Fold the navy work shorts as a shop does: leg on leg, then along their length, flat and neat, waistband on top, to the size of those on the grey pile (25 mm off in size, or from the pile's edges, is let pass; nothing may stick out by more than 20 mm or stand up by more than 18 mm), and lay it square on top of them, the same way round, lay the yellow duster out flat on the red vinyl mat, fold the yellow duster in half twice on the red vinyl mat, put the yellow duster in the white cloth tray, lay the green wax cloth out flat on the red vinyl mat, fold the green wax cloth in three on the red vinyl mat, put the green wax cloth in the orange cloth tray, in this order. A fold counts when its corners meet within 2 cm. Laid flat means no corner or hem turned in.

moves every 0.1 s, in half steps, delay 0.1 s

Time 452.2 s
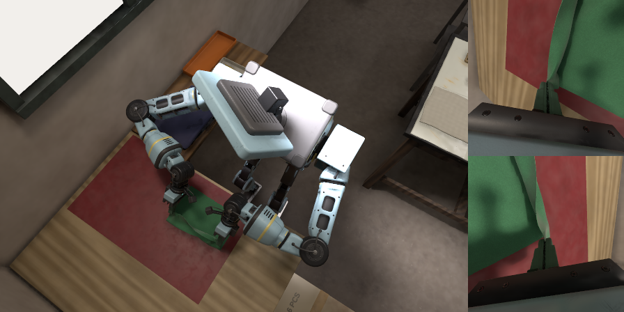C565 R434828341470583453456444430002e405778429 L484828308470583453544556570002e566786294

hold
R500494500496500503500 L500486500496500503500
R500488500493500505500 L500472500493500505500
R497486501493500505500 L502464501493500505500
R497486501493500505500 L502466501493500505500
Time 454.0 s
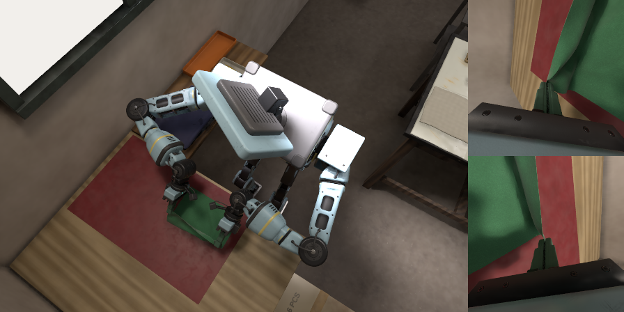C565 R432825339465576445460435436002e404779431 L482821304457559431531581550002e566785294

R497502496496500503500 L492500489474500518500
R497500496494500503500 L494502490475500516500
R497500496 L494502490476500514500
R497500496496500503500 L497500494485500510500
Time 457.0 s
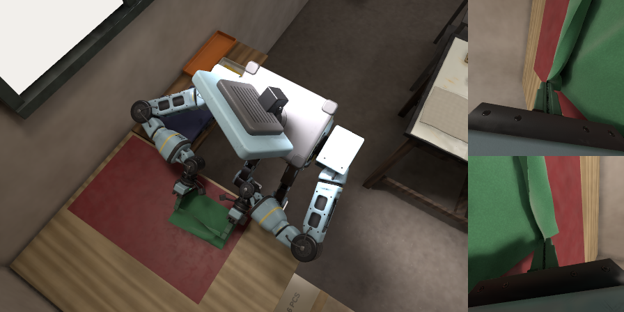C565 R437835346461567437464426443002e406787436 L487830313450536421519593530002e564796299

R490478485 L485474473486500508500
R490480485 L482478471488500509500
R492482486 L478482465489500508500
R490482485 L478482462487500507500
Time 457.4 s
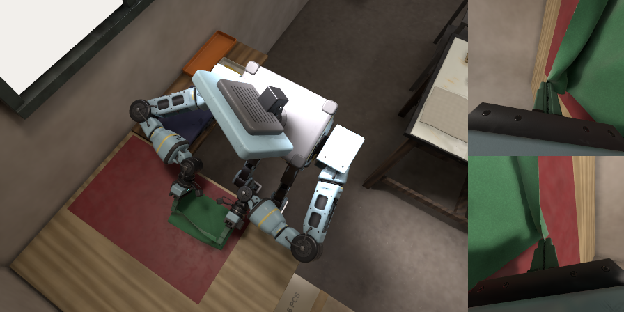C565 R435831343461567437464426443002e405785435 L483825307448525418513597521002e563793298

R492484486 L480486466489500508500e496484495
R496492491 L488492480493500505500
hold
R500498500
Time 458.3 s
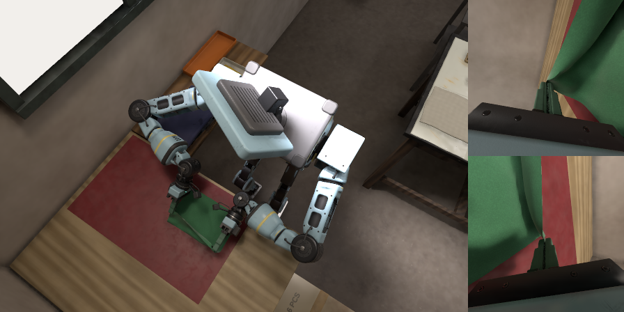C565 R434828340461567437464426443002e405783433 L480822301448517417509598515002e563790297

R509512517 L510506519
R509512517 L511506518
R508516514 L509508517
R508518514 L509510517
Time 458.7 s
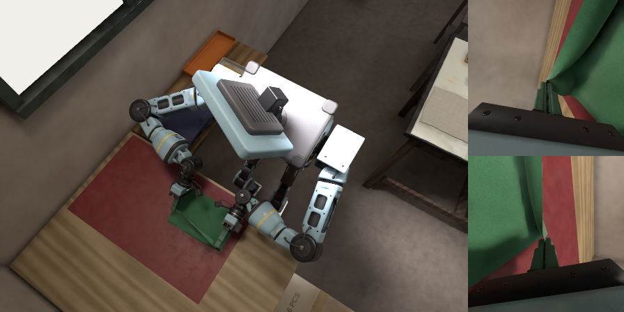C565 R435831344461567437464426443002e405785435 L482824305448517417509598515002e562792298

R508518514 L509510517
R507518513 L509510517
R505510507 L506506510
R503504504
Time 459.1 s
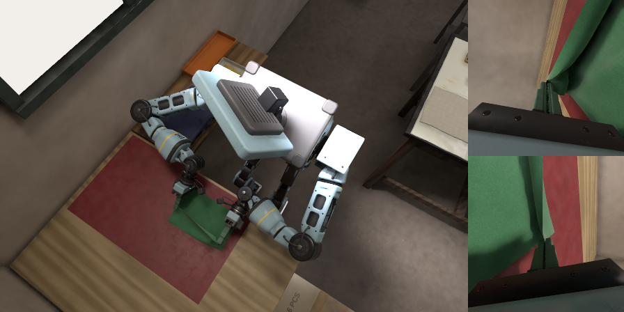C565 R437835347461567437464426443002e406787437 L484826308448517417509598515002e562794299

Re497494496
hold
hold
hold
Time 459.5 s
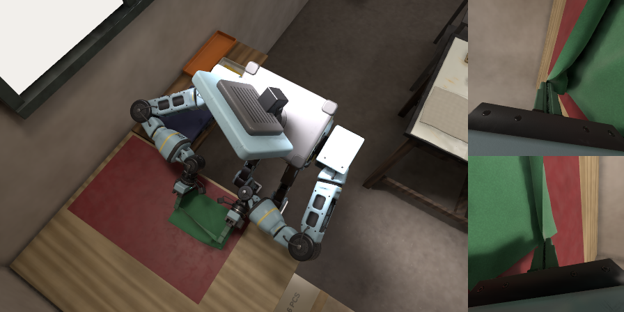C565 R437835347461567437464426443002e406787436 L484826309448517417509598515002e562795299

hold
R500502500 L500498500500500500514
R501506503 L500494500500500500511
R503508504503500499500 L500492500
R503506504 L502492501500500500516
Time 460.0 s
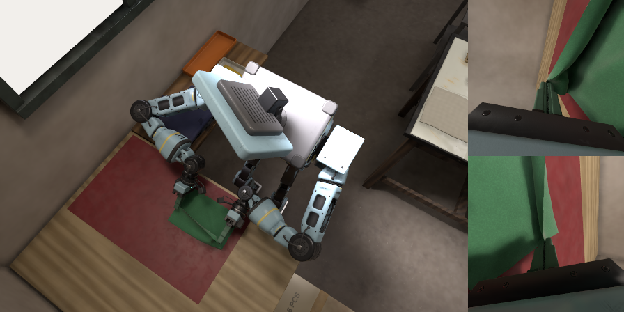C565 R438836348461568437464426443002e406787436 L484825309447517417509598515002e562794299

R503506504504500497500 L507494508504500497500
R503508506505500496500 L512494516506500497514e498494499
R503506504505500496500 L515494522507500495500
R501506503505500498500 L513494521507500495503
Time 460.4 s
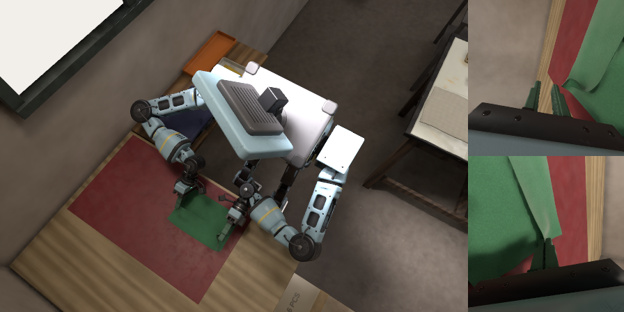C565 R438837349463570440462429440002e406787436 L486824311448521417511598518022e562794299

R502504501503500499500 L509496517511500492500
L506494510514500492500
L503492506515500490500
L503494506515500490500
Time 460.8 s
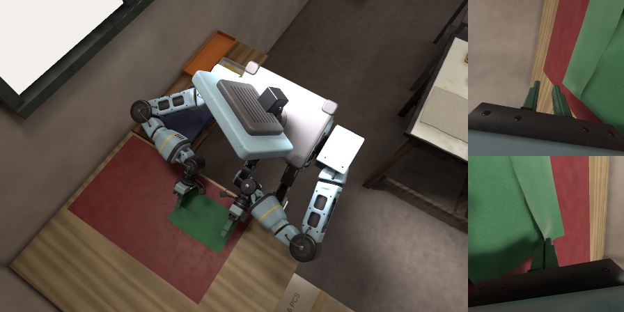C565 R438838349463572441462430439002e406787436 L488823314449532420517595527025e562794298

L503496504
L502498501503500499506
hold
hold
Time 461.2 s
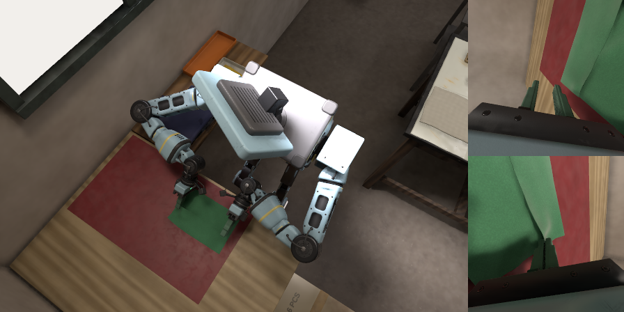C565 R438838349463572441462430439002e406787436 L488822315450538422520593532031e563793298

L500500500500500500497
hold
hold
hold
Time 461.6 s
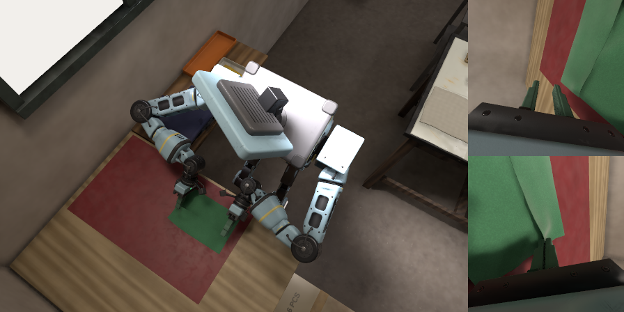C565 R438838349463572441462430439002e406787436 L488822315450538422520593532028e563793298

R499500502507500495514 L503504504508500493500
R501502503514500492508 L504506509518500487500
R503502504515500490500 L504508509522500485500
R504504505518500489500 L506508510522500485503e504496497
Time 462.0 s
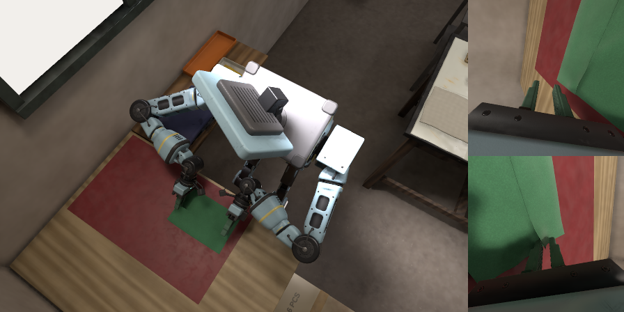C565 R438838349466577446459436435009e405785435 L489822316453547426525588540028e564793298

R503504504521500487503 L506508510523500488500
R503504504528500483506 L506508510523500488504
R503504506531500481500 L506508510522500485500
R505506507532500479505 L506506510522500485500
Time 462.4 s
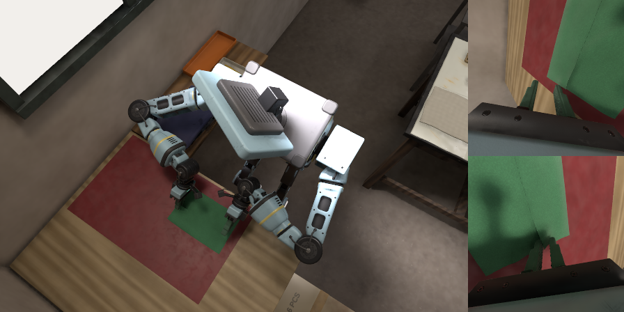C565 R439839350475589461453454425015e405782432 L490824319459564435534577554032e565793298

R505504507530500480500 L506506510522500485500
R505506507529500482504 L506508510521500487500
R505506507528500483500 L506506510521500487505e498486495
R506504510525500484504 L508506511522500485503e497470489
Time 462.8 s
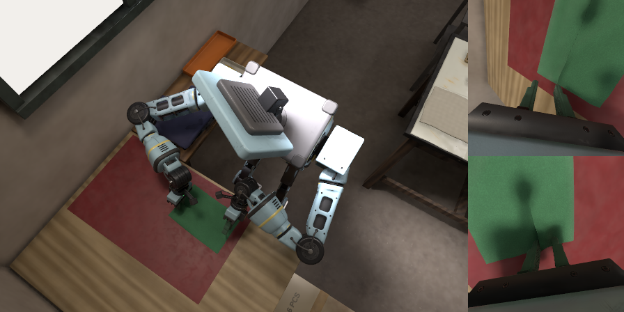C565 R440840352489598482448479417024e405780427 L491826321466578447542563566037e565794298

R508502511518500487500 L508504511524500486500e498464487
R508502511511500492503 L507504513524500486500e500466488
R508502511507500495500 L508504511521500487500e499466490
R508496514507500495507 L508504511521500487500e499468490
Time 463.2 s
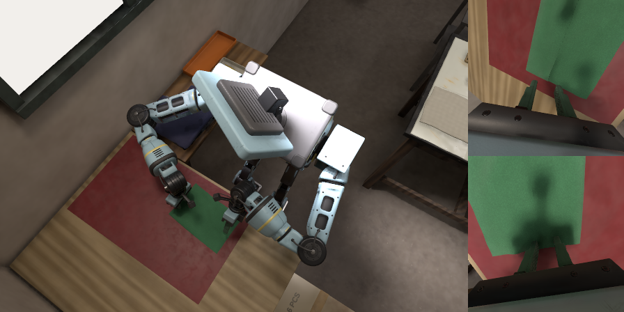C565 R442840354497600494447493415031e406780424 L493827324475589462548545575035e565787295

R513478521506500497500e496484503 L508504511522500485500
R516460525504500497500 L506502510521500487505
R509470517 L504502509514500492500
R503490506
